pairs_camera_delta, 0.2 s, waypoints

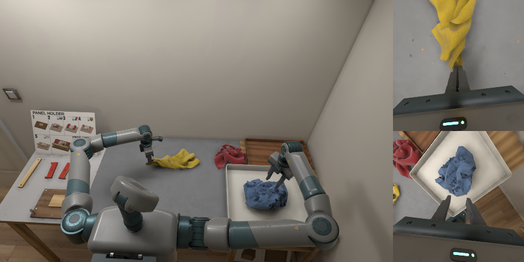R 381 253 1271, -9 67 73, 61 62 -50, 48. L -296 195 1625, -2 72 70, 33 66 -67, 3. Base. Camera 1349, 2 -71 -70

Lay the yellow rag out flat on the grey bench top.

R: position x=-12 y=+20 z=+6 rotation rx=-0.6 ry=-4.0 rz=+0.1 | L: position x=+0 y=+0 z=+0 grip=+2 | base forward=+0 left=+0 turn_left=+0.0
